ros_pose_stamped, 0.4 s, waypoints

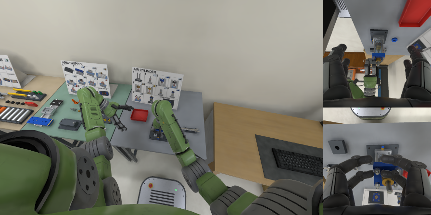R 417 58 149, 0 0 -100, 0 100 0, 15, tips 19 -15 130, 18 15 130, -18 15 131, -18 -15 130. L 449 281 201, 0 -65 -76, 100 0 0, 126, tips 18 74 147, 18 -74 147, -18 -74 147, -18 74 147. Base. Camera 106 13 844, 58 8 -81, 14 -99 0
right_pose: {position: {x: 0.4172, y: 0.0579, z: 0.1489}, orientation: {x: -0.001, y: 1.000, z: 0.002, w: 0.000}}
right_gripper: {position: 0.0147}
right_thumb: {thumb_x: 0.0186, thumb_y: -0.0155, thumb_z: 0.1305}
right_index: {index_x: 0.0184, index_y: 0.0152, index_z: 0.1304}
right_middle: {middle_x: -0.0184, middle_y: 0.0152, middle_z: 0.1307}
right_ring: {ring_x: -0.0184, ring_y: -0.0152, ring_z: 0.1303}
left_pose: {position: {x: 0.4493, y: 0.2809, z: 0.2014}, orientation: {x: 0.665, y: 0.663, z: -0.244, w: 0.242}}
left_gripper: {position: 0.1261}
left_thumb: {thumb_x: 0.0184, thumb_y: 0.0740, thumb_z: 0.1466}
left_index: {index_x: 0.0184, index_y: -0.0741, index_z: 0.1465}
left_middle: {middle_x: -0.0184, middle_y: -0.0741, middle_z: 0.1465}
left_ring: {ring_x: -0.0184, ring_y: 0.0741, ring_z: 0.1465}
base: {forward: 0.0000, left: 0.0000, turn_left: 0.000}

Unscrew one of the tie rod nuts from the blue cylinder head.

right_pose: {position: {x: 0.4173, y: 0.0577, z: 0.1488}, orientation: {x: -0.003, y: 1.000, z: 0.002, w: 0.000}}
right_gripper: {position: 0.0046}
right_thumb: {thumb_x: 0.0186, thumb_y: -0.0105, thumb_z: 0.1305}
right_index: {index_x: 0.0184, index_y: 0.0102, index_z: 0.1304}
right_middle: {middle_x: -0.0184, middle_y: 0.0102, middle_z: 0.1307}
right_ring: {ring_x: -0.0184, ring_y: -0.0102, ring_z: 0.1303}
left_pose: {position: {x: 0.4492, y: 0.2812, z: 0.2013}, orientation: {x: 0.667, y: 0.662, z: -0.242, w: 0.242}}
base: {forward: 0.0000, left: 0.0001, turn_left: 0.001}
